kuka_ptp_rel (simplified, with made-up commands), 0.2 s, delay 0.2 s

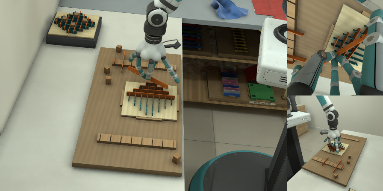R joints -15 35 113 1 30 -56, 537 127 92, 4 2 -100, 34 94 3, 2, tips 0 -8 146, 106 -34 135, 6 7 147, -7 7 147, -100 -33 139. Torso joints 710. Camera 292 1443 1068, 15 -77 -63, -97 -25 7

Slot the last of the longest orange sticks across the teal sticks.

PTP_REL {A1 -3.10, A2 0.07, A3 0.32, A4 0.51, A5 -0.52, A6 -7.49}
GRIP(0.0)
